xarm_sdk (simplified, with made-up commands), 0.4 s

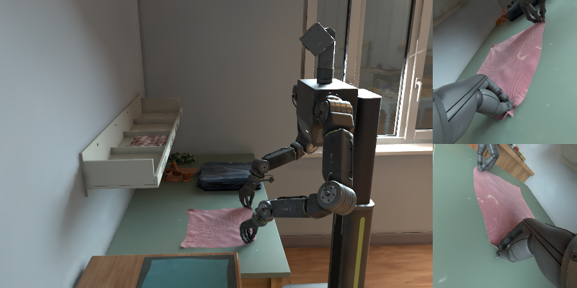R 338 -138 13, 0 0 -100, 78 63 0, 0, tips 12 30 106, 18 41 105, 2 40 106, -11 38 102, -23 39 91. L 363 152 13, 0 0 -100, -75 66 0, 0, tips 12 -36 104, 17 -42 105, 4 -38 105, -11 -38 103, -23 -40 91. Base. Camera 527 1509 867, -3 -95 -31, -100 3 -2
right.set_servo_cartesian([338.0, -138.0, 13.1, -179.9, 0.3, 128.9])
right.set_gripper_position(0)
right.move_thumb(12.3, 29.7, 105.8)
right.move_index(17.8, 40.8, 105.1)
right.move_middle(2.0, 40.4, 105.7)
right.move_ring(-10.6, 38.2, 102.4)
right.move_little(-23.3, 39.4, 91.3)
left.set_servo_cartesian([362.9, 151.9, 12.9, -179.8, 0.0, -131.2])
left.set_gripper_position(0)
left.move_thumb(12.2, -36.3, 104.3)
left.move_index(16.9, -42.1, 105.4)
left.move_middle(3.5, -37.7, 105.4)
left.move_ring(-10.9, -38.2, 102.5)
left.move_little(-23.4, -40.0, 91.3)
base.move(0.0, 0.0, 0.0)

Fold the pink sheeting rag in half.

right.set_servo_cartesian([339.8, -137.5, 27.6, -179.8, -0.1, 126.7])
right.move_thumb(14.3, 49.9, 98.3)
right.move_index(16.5, 33.8, 101.5)
right.move_middle(3.4, 34.5, 103.0)
right.move_ring(-10.6, 38.1, 102.4)
right.move_little(-23.2, 39.3, 91.3)
left.set_servo_cartesian([365.0, 153.0, 28.9, -179.9, -0.3, -128.9])
left.move_thumb(14.5, -50.5, 98.7)
left.move_index(16.4, -32.9, 102.0)
left.move_middle(4.0, -33.6, 103.3)
left.move_ring(-10.9, -38.9, 101.7)
left.move_little(-23.4, -39.9, 91.3)
base.move(0.2, 0.0, 0.0)
